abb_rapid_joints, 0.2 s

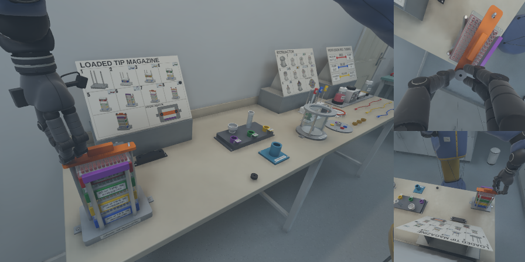R joints 125 -10 -128 66 -61 48 -11, 867 204 269, 1 1 -100, -100 3 -1, 16, tips 0 -20 176, 15 18 178, -15 19 178. Torso joints 604. Base. Camera 433 357 542, 44 -74 -50, -85 -53 4
MoveAbsJ [124.9,-10.0,-128.4,66.4,-60.9,48.1,-10.8], vmax, fine, tool0;
g_MoveTo 15.7;
Set_thumb [0.0,-19.6,176.3];
Set_index [15.2,17.8,177.8];
Set_middle [-15.2,19.4,178.0];
Set_torso [604.2];
Set_base [0.0,0.0,0.0];

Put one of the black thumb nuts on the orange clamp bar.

MoveAbsJ [124.5,-9.9,-128.3,66.6,-60.7,47.5,-10.6], vmax, fine, tool0;
g_MoveTo 1.1;
Set_thumb [0.0,-8.8,172.5];
Set_index [15.2,8.3,174.1];
Set_middle [-15.2,11.5,175.3];
Set_base [0.1,0.0,0.0];
